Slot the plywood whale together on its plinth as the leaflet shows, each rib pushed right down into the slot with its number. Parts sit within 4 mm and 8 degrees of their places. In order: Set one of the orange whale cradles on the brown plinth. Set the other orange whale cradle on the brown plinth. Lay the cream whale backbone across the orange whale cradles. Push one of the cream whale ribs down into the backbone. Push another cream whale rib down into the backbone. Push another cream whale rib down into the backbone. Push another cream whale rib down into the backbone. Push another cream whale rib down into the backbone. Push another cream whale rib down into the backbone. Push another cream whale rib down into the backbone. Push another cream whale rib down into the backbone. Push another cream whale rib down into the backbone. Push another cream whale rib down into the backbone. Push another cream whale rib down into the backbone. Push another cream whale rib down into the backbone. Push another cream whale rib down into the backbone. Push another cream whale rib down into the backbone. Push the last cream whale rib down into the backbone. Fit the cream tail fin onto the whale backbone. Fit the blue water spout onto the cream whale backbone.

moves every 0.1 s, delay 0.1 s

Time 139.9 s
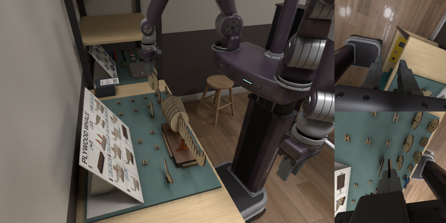C537 R477620489499600501568500573004e518506493 L582623340499600500410500456032e594504370

R520471456499480499500
R521471456499480499500
R520473457499481499500
R518479461499483499500
R515484464499485499500
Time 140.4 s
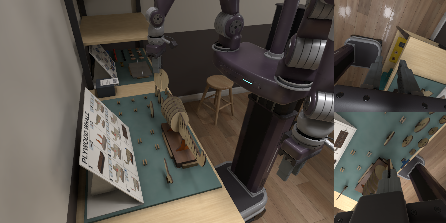C537 R487605465499600501538500593004e532497483 L583623340499600500410500456032e594504370

R514489466499486500500
R515494465499486500500
R518497459499484499500
R521500452500481499500
R522502449499480500500
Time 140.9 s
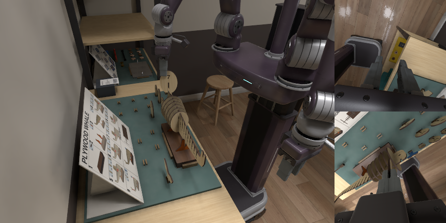C537 R496600446500600500511500599004e537496475 L582623340499600500410500456032e594504370

R522504450499480500500
R521504454499481500500
R518504460499484499500
R512508473499489499500
R506512487
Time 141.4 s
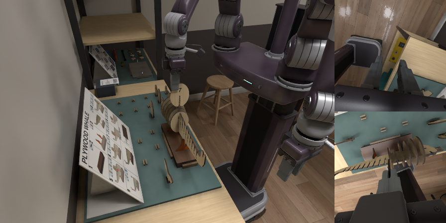C537 R506602420500600501477499597004e540500462 L583623340499600500410500456032e594504370

R503509496499498500500
R501503500
hold
hold
hold
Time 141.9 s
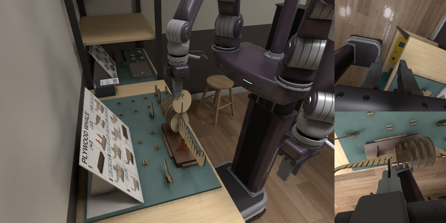C537 R508606417500600500472500596004e539503458 L583623340499600501410500456032e594504370

hold
hold
R500499502
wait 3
R501508502500500500509
R501516503
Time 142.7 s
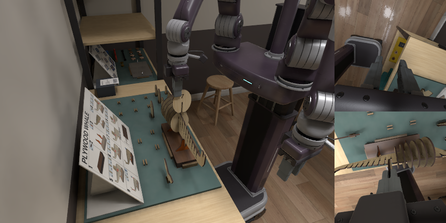C537 R508606417500600500472500596004e539503458 L583623340499600501410500456032e594504370

R501519503
R501520502499500500509
R501524502
R500528502
R500530501
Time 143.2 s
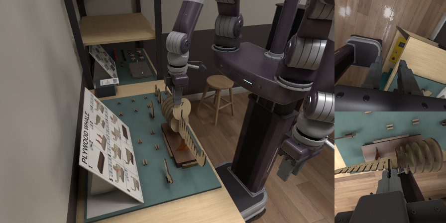C537 R508616417500600500472500596005e536508455 L583623340499600501410500456032e594504370

R500530501
R500530501
R500528501
R501521501
R501514502
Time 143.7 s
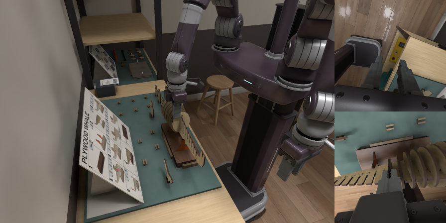C537 R508633417500600500472500596005e531518448 L583623340499600501410499456032e594504370

R501506502
hold
R501501502
hold
R501501502500500500514
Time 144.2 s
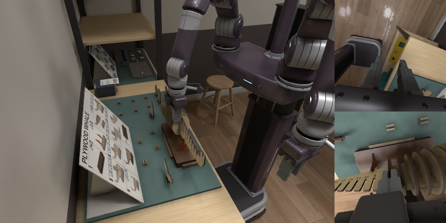C537 R508636417500600500472500596005e531521447 L583623340499600501410499456032e594504370

R501501502500500500507
hold
hold
hold
hold
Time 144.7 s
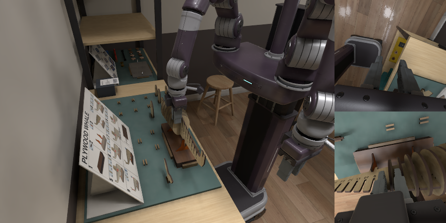C537 R508637417500600500472500596016e530521447 L583623340499600501410500456032e594504370

R500498501
R500493501
R500486502
R501479502
R500474502500501500504
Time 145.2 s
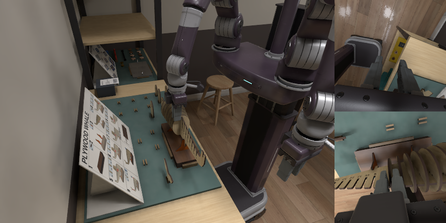C537 R508633417500600500472500596012e531519448 L582623340499600501410500456032e594504370

R500476503500505500500
R499482507500510500500
R494489514500515500500
R490493522500518500500
R487497527500518500500
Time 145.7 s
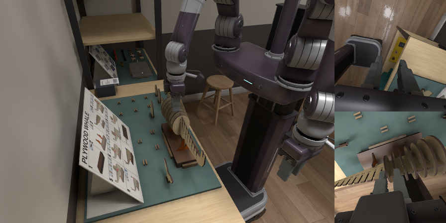C537 R506624421500600499489501599016e533511453 L583623340499600501410500456032e594504370

R485499530501519500500
R485500531501519500505
R485501531500518500504
R485501530500518500500
R485500530500519500500
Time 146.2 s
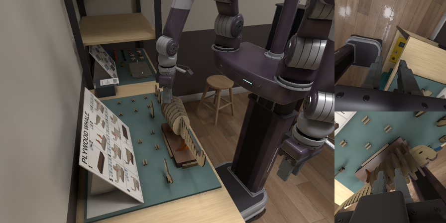C537 R498624436500600499523501597020e529509462 L583623340499600501410500456032e594504370

R486500529500519500500
R486502529501519500504
R487506528501518500500
R487509527500518501500
R487510527500518501500
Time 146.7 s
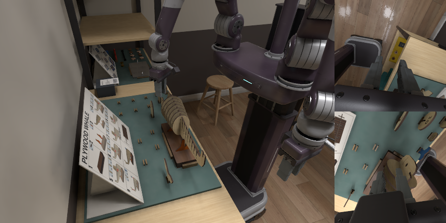C537 R490626451500600499555500584024e523509470 L583623340499600501410499456032e594504370

R487511527501519500503
R487513526501519500500
R488514526500518501500
R488515526500518501500
R488516526500518501504
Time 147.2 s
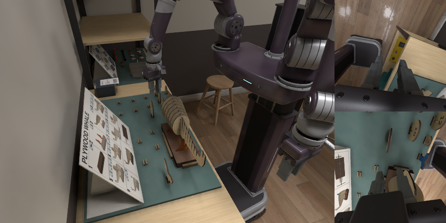C537 R483633465500600499580500560027e516514476 L582623340499600501410500456032e594504370

R487515525500519501500
R488514525501518500500
R490513521501516500500
R493513515500513501500
R496515509500507501500
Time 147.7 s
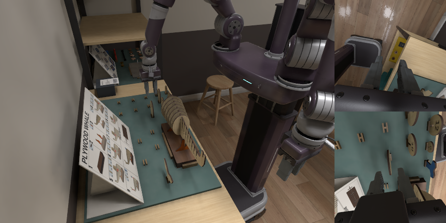C537 R477641476500600500595500531031e508521483 L582623340499600500410500456032e594504370

R499516506500502500504
R500509503
R500502501500500501497
hold
hold
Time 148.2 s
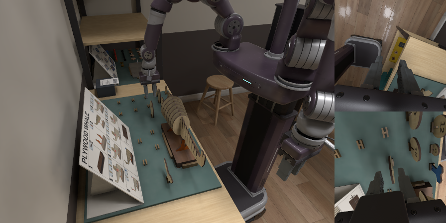C537 R476646478500600499596500527032e505525485 L582623340499600500410500456032e594504370

hold
hold
R500510500501500500494
R500520500501500500490
R500523501e487518497 Le500500501
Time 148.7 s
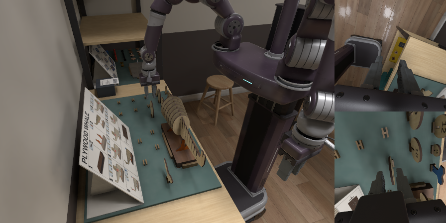C537 R476649478500600500596500527022e505527484 L583623340499600500410499456032e594504370

R500518501500499500500
R501510501
R501503501
hold
R501499501500500500478
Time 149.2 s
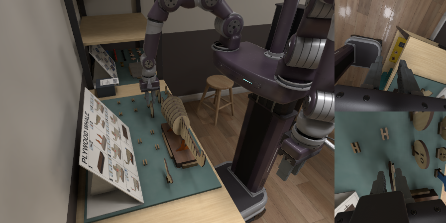C537 R476656478500600500596500528022e501533483 L582623340499600500410500456032e594504370

hold
hold
hold
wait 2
R501494500
R501488500
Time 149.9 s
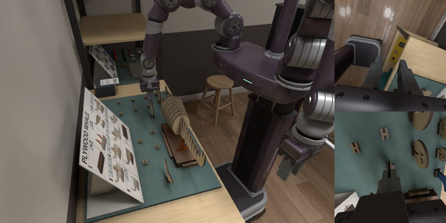C537 R476655479500600501596500528004e501533483 L582623340499600500410500456032e594504370

R501481501
R501476501
R501476501
R501480501
R501488501
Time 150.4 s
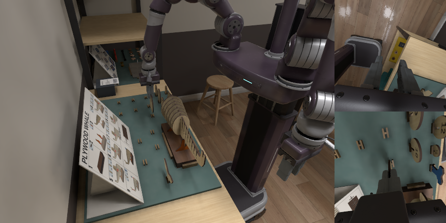C537 R476646478500600500596500528004e504525484 L583623340499600500410500456032e594504370

hold
hold
hold
R502493497500497500500
R505486491500493500500
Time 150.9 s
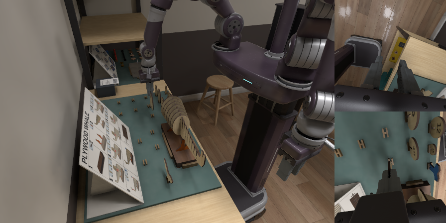C537 R476643479500600501596500528004e505523484 L582623340499600500410500456032e594504370

R509478485500487500500
R511471480499483500500
R512467478499481500500
R512466478500480499500
R512467479500480499500
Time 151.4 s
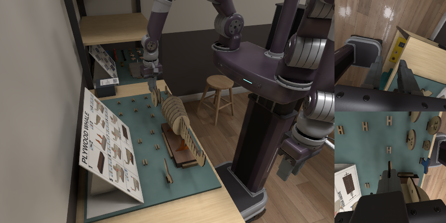C537 R480631470499600500586501550004e513513480 L583623340499600500410500456032e594504370

R511467479499481499500
R510465479499480499500
R510465478500480500500
R511467478500480500500
R512470477500480499500
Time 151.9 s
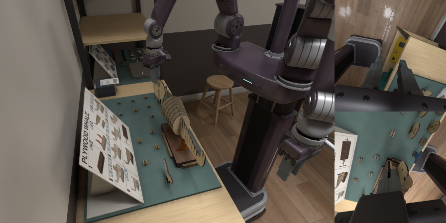C537 R485613458499600500563500578004e526502477 L582623340499600500410500456032e594504370

R513477475500481499500
R514486474499483499500
R513493477499485499500
R512496479499487499500
R514499476500486500500
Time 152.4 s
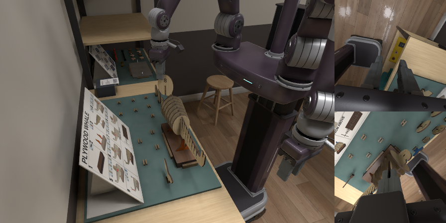C537 R492603445500600500534500594004e533497473 L583623340499600501410500456032e594504370

R517500470500483500500
R519502467499481500500
R520504466499481500500
R520504465499481500500
R519503465499480499500
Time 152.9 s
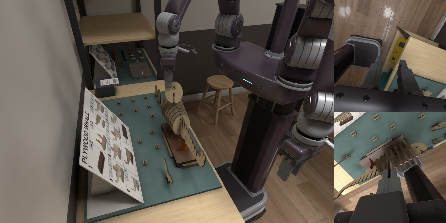C537 R501604429499600501503499600004e537499465 L583623340499600500410500456032e594504370

R518503467499481499500
R515505472499484500500
R510509482499490500500
R505511492499495500500
R501508498
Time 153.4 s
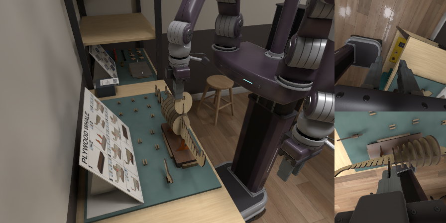C537 R509607413500600501474499596004e539504455 L583623340499600500410500456032e594504370

hold
hold
R501499502
hold
hold
R501505501500500500509
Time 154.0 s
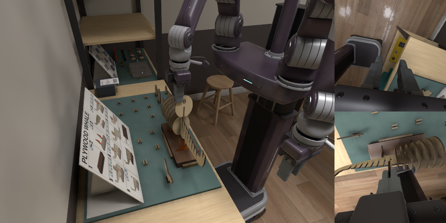C537 R509609412500600500472500596004e539505454 L583623340499600501410500456032e594504370

R501512501
R500515501
R500516501499500500509
R501521501
R501526502
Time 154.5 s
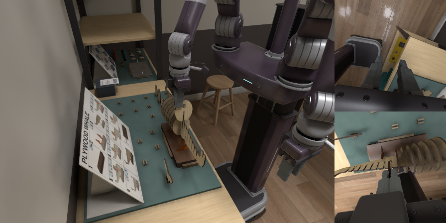C537 R509615411500600500472500596005e537508452 L583623340499600501410500456032e594504370

R500529502
R500530501
R500529502
R500526502
R500520502
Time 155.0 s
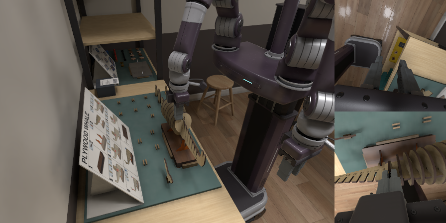C537 R509631412500600500472500596005e533517446 L583623340499600501410500456032e594504370

R501512503
R501505502
hold
hold
R500500502500500500515
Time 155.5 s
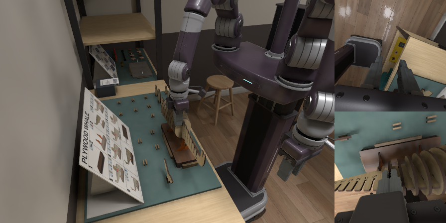C537 R509637412500600499472501596005e531522444 L583623340499600501410499456032e594504370

R500500502500500500507
hold
hold
R501498501
R501492501
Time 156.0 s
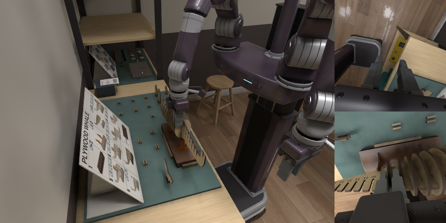C537 R509637412500600499472500596012e531522444 L583623340499600501410500456032e594504370

R500485501
R500479501
R500476501500501500504
R500475505500506500500
R498479513501511500500
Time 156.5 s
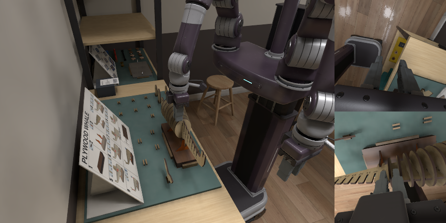C537 R509629412500600499473501596016e533516447 L583623340499600501410500456032e594504370

R494487527501515499500
R490495539500517499500
R489498546500519500500
R489499549500519500503
R489499550501520500500
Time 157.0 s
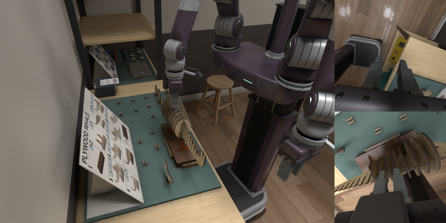C537 R505623427500600499500501600016e532509457 L582623340499600501410500456032e594504370

R488499549501520500500
R488499549501520500500
R488499548501519501503
R490501544501517501500
R492503537501515500500
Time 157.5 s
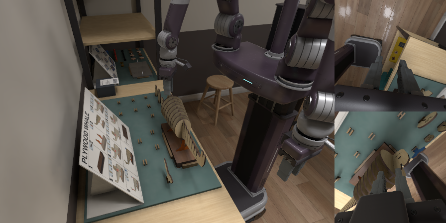C537 R499623452500600499536501593022e527505471 L583623340499600501410500456032e594504370

R493505533501514500500
R493508532501514500503
R491512537501516500500
R490516543501518500500
R490518545500519501500
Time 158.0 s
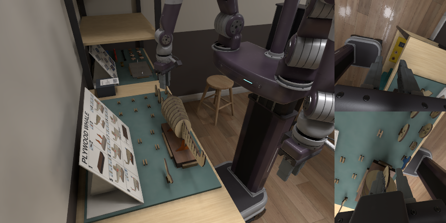C537 R494627470501600499560500580025e522506481 L583623340499600501410500456032e594504370

R490518546501520501504
R490517546501520501500
R490516546501519501500
R490517546501520500500
R490517546501520500503
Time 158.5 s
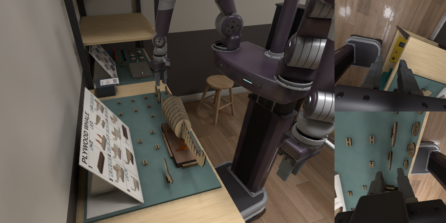C537 R489636494500600499584500554029e513513495 L582623340499600501410499456032e594504370

R491516540501517501500
R493516533501514501500
R496516521501509500500
R498516511
R499511504
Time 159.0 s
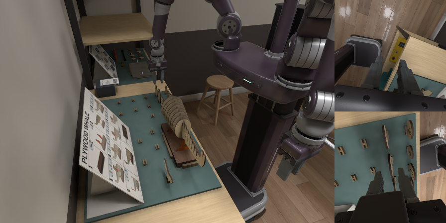C537 R485645512501600499596500528032e507522508 L582623340499600500410499456032e594504370

hold
hold
hold
hold
hold
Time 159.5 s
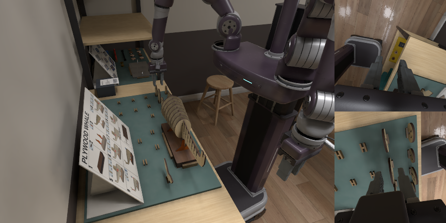C537 R484648513500600500596500527032e506525509 L582623340499600500410499456032e594504370

R501499500
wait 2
R501510500500500501494
R501520500500500501490
R501522500
R500517500
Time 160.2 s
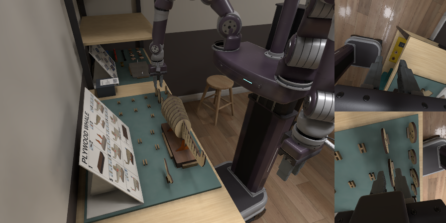C537 R484652513500600500596500527022e504528509 L583623340499600500410499456032e594504370

R500509500
R501502500
hold
R501499501500500500478
hold
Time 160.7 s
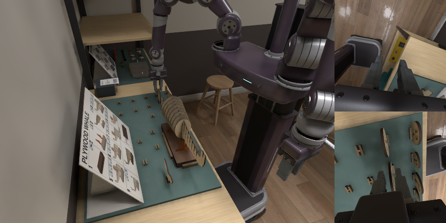C537 R484657513500600500596500527022e503532510 L582623340499600500410499456032e594504370

hold
hold
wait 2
R501495500
R502489500
R502481500
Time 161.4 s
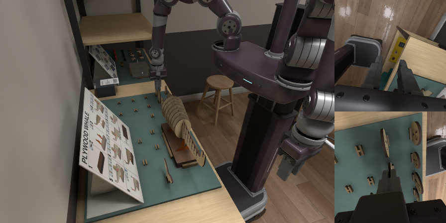C537 R484656513500600500596500527004e503532510 L582623340499600500410500456032e594504370

R502475500
R501475500
R501479500
R501488500
hold
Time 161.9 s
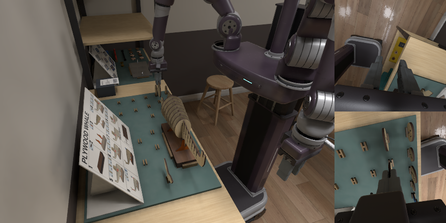C537 R484645513500600500596500527004e507522509 L583623340499600500410500456032e594504370

hold
hold
R502492495500497501500
R504483488500493501500
R507472479500487500500
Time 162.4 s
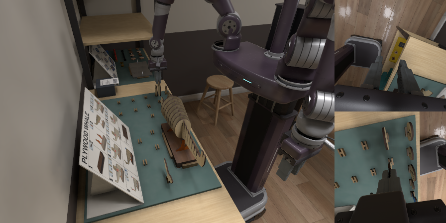C537 R484643512499600500596501529004e508521508 L582623340499600500410500456032e594504370

R509464471500483499500
R509461464500481499500
R509462461499480499500
R511465459499480499500
R512466457499480499500
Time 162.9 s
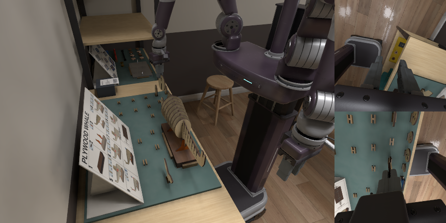C537 R488626496499600501583500556004e519506496 L582623340499600500410500456032e594504370

R513467456499480499500
R513468456499480499500
R513471456499480499500
R513475455499480499500
R513482452499480499500
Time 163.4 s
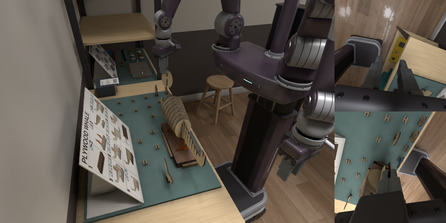C537 R494609473499600501557500582004e534495486 L583623340499600500410500456032e594504370

R513489451499481499500
R511495457499484499500
R510500465499486499500
R510502466498486500500
R511502462498485500500
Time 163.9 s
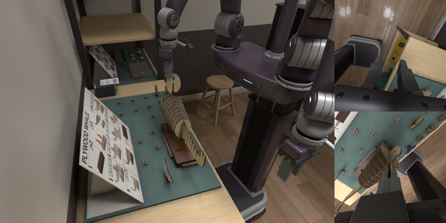C537 R500604449500600501528499596004e538495476 L583623340499600500410500456032e594504370

R512504455499483500500
R513505450500481499500
R514505447499480499500
R514505447499480500500
R512504452499481500500
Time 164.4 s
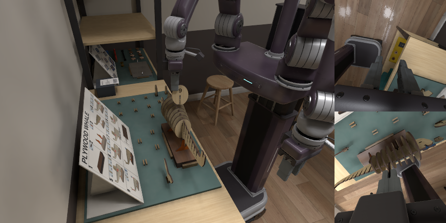C537 R506606425500600501497499600004e539500462 L583623340499600500410500456032e594504370

R510504459498484500500
R507509473498489500500
R504512486
R501509495499498500500
hold
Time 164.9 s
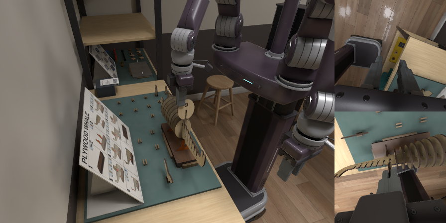C537 R511610406500600500473500596004e539507451 L583623340499600500410499456032e594504370

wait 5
R500499502
hold
hold
hold
R501505502500500500509
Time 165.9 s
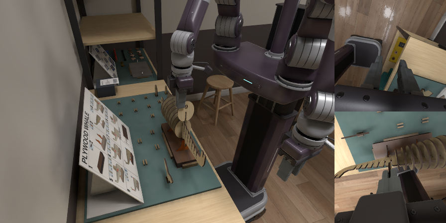C537 R511611406500600500472500596004e539508450 L583623340499600501410500456032e594504370

R501512502
R500515502
R500515501500500500509
R500519502
R500524502
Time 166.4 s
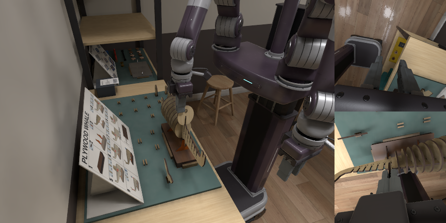C537 R511617406500600500472500596005e537511448 L583623340499600501410500456032e594504370

R501527502
R501528501
R501526501
R500523501
R500517502
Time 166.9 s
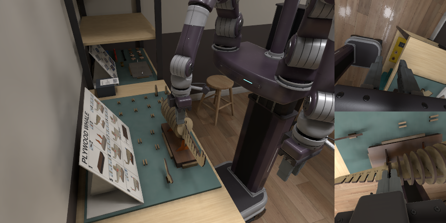C537 R511632406500600501472499596005e534520443 L583623340499600501410499456032e594504370

R501512502
R501506502
hold
hold
R500499502500500500514
